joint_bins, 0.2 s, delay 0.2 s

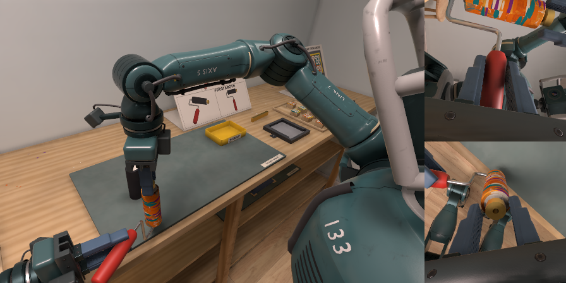R joints 121 2 -104 76 -56 87 29, 440 56 972, 0 0 -100, 64 -77 0, 32. L joints 48 47 -48 83 153 -90 5, 419 147 903, -41 -91 2, 3 1 100, 24. Torso joints 255. Base. Camera 160 284 1301, 44 -72 -54, -82 -56 7

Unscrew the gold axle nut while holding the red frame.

139 124 112 127 145 119 209 75 128 128 128 128 128 128 128 20 128 128 128 128
